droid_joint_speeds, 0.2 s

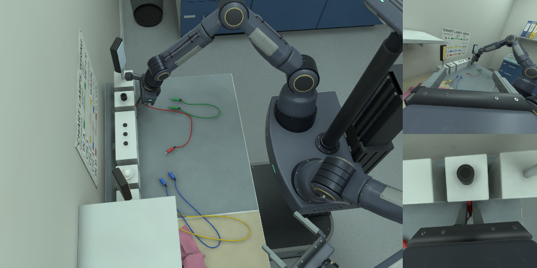R joints 12 49 9 79 -42 34 19, 645 -264 42, 38 1 -92, 2 -100 0, 11. L joints -40 -48 -72 109 25 77 90, 286 369 334, 58 -81 -7, -80 -58 12, 110. Torso joints 504. Base. Camera 570 619 1348, -10 -48 -87, -99 13 4

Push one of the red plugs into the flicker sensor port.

[0.00, 0.00, 0.00, 0.00, 0.00, 0.00, 0.00, 0.71, 0.00, 0.00, 0.00, 0.00, 0.00, 0.00, 0.00, 0.00, 0.000, 0.000, 0.000, 0.00]
